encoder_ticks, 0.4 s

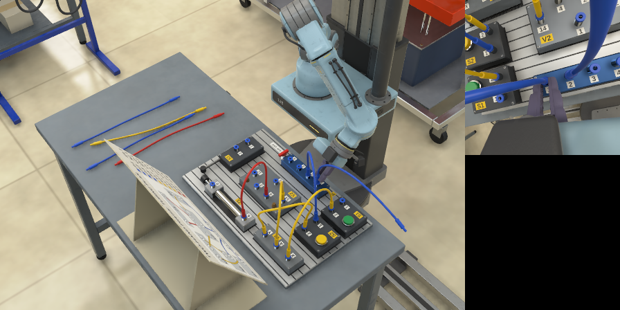R joints -30 39 44 115 -107 74 112, 398 390 79, 65 -5 -76, -8 -100 0, 9. Torso joints 456. Base. Camera 1201 1161 1398, -37 -56 -74, -80 60 -5
1712,2493,2553,3362,831,2892,3327,9,456,0,0,2048

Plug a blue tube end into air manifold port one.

1710,2510,2546,3362,819,2885,3341,0,455,0,0,2048
